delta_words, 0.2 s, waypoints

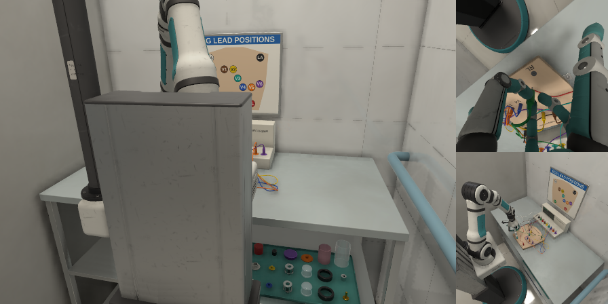R -174 455 1043, 9 100 -2, 24 0 97, 13, tips 0 -12 129, 108 -35 133, 11 15 138, -8 11 131, -106 -34 136. Base. Camera 570, -1 35 94, 100 3 0

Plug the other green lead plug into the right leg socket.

R left 1 down 36 away 2 tipaway 0 close 13t500506495i502499499m500499499r504490493l500500500 B500500500
